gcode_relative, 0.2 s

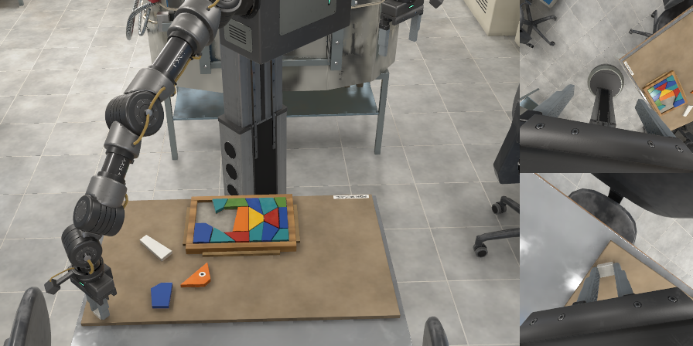R 279 -814 34, 0 0 -100, -99 -12 0, 26. L 379 79 437, 0 0 -100, 0 -100 0, 110. Base. Camera 1272 -1156 1172, -60 51 -61, 66 75 -2

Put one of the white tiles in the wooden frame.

T1 G91 G1 X-0.1 Y0.5 Z0.1 A0.0 B0.0 C0.0 S0.0
